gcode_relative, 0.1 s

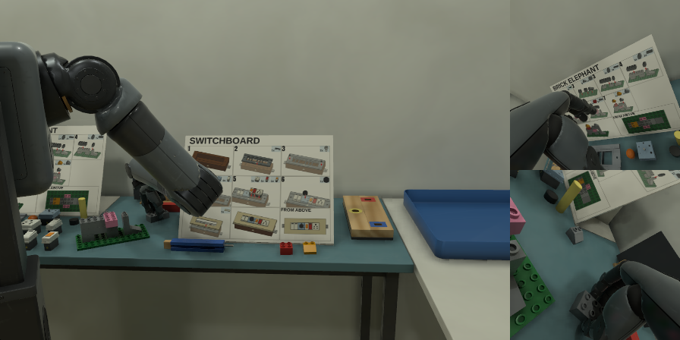R 525 -394 780, 4 -19 -98, 96 28 -1, 25, tips 16 27 123, 26 69 124, 6 69 124, -13 40 61. L 603 -59 1044, 0 0 -100, -100 0 0, 96, tips 17 13 122, 29 -106 123, 6 -107 125, -18 -107 121. Base. Camera -830 -177 1286, 89 -36 -27, -38 -92 -3

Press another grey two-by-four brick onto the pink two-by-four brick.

T1 G91 G1 X0.0 Y0.0 Z4.1 A0.0 B0.0 C0.0 S10.7
T1 M100 (thumb) 0.0 -3.7 1.7
T1 M100 (index) 0.5 2.3 0.6
T1 M100 (middle) 0.0 2.3 0.7
